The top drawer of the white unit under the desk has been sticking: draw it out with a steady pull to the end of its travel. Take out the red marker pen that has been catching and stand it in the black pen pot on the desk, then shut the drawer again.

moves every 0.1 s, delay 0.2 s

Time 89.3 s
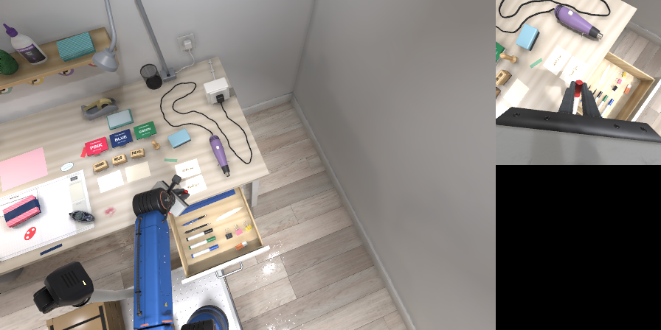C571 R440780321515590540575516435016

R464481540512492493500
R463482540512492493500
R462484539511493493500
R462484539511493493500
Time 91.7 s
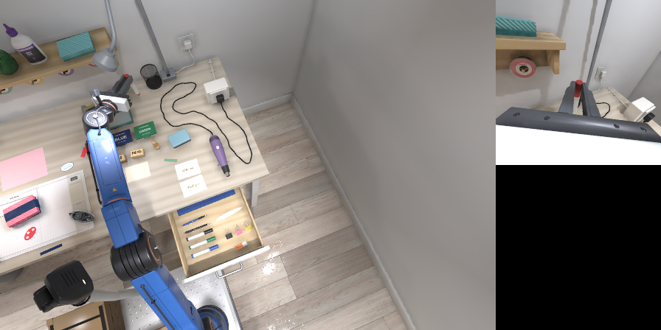C571 R383753439516527595599500483016

R502498509
R500498502501500500500
hold
hold
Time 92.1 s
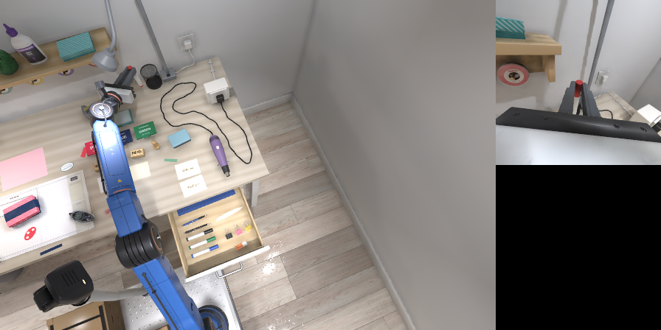C571 R385753446516525595599500483016

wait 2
R500497498
R500497497
hold
R499497498
hold
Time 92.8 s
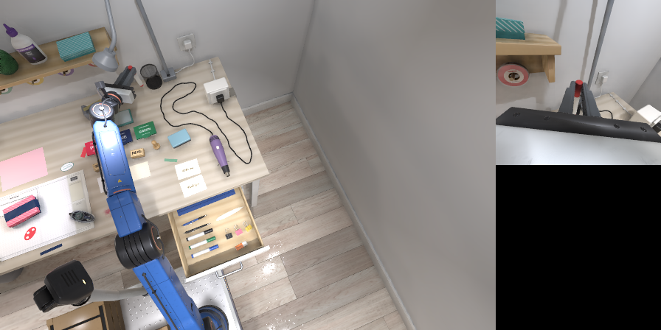C571 R385753445516525596599500483016

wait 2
R500498510501500500500
R501499523502500500500
R503503536503500499500
R505504542505500499500
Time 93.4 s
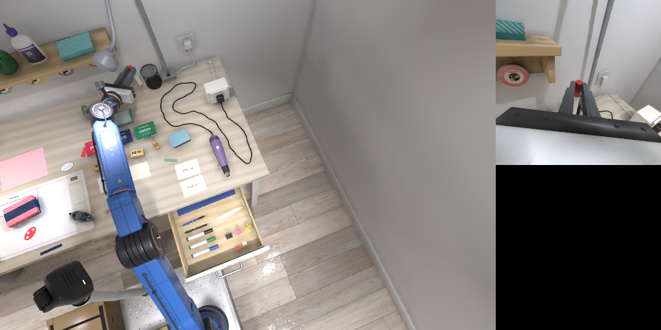C571 R385753450516524596599500483016

R506513541505500500500
R505521536
R503529524501500500500
R502535513498500500500
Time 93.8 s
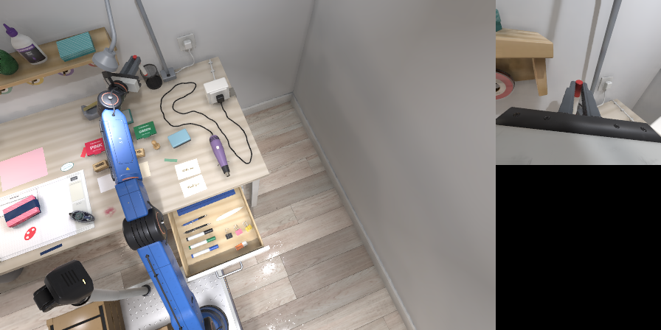C571 R388759468516520597599500483016

R500532505496500500500
R500530504495500500500
R500526503495500501500
R500520503496500501500
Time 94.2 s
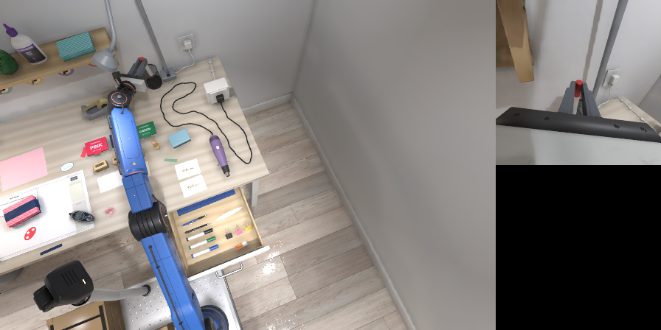C571 R388775472516525596599500483016

R500513501497500500500
R500509501498500500500
R500503500
hold
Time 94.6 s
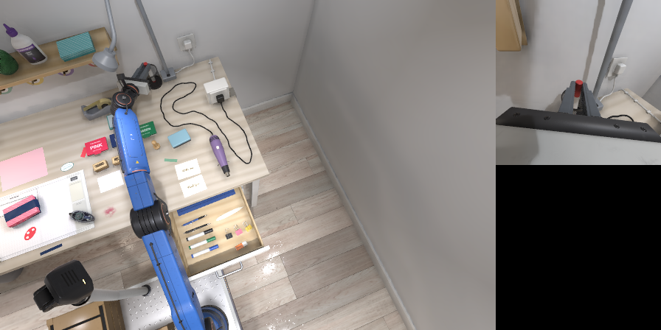C571 R389782473516529594599500483016

hold
R499498499
hold
hold
hold
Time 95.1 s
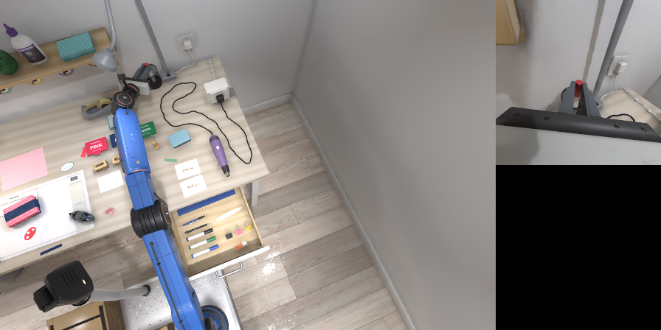C571 R389782474516529594599500483016

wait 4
R500497499500500500516
hold
hold
hold
R499497496
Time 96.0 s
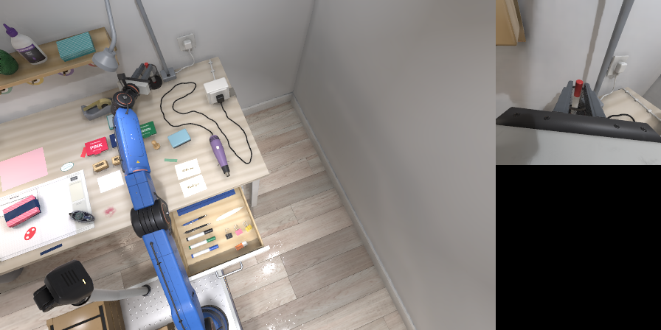C571 R389782474516529594599500483032

R498496487498500501500
R496493476496500501500
R496490464494500501500
R497488455492500501500
